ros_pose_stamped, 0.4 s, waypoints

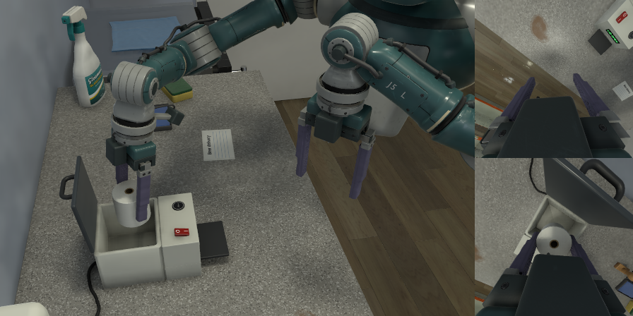R 439 -298 1058, 16 -6 -99, -31 -95 0, 59. L 295 -2 1156, 0 0 -100, 0 -100 0, 80. Camera 838 197 1647, -64 -44 -63, -56 83 0
right_pose: {position: {x: 0.4389, y: -0.2976, z: 1.0575}, orientation: {x: 0.984, y: -0.154, z: 0.083, w: 0.015}}
right_gripper: {position: 0.0595}
left_pose: {position: {x: 0.2949, y: -0.0021, z: 1.1562}, orientation: {x: -1.000, y: 0.000, z: 0.000, w: 0.000}}
left_gripper: {position: 0.0800}

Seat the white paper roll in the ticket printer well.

right_pose: {position: {x: 0.4488, y: -0.3054, z: 1.0502}, orientation: {x: 0.982, y: -0.170, z: 0.083, w: 0.018}}
right_gripper: {position: 0.0538}
left_pose: {position: {x: 0.2954, y: -0.0022, z: 1.1564}, orientation: {x: -1.000, y: 0.000, z: 0.000, w: 0.000}}
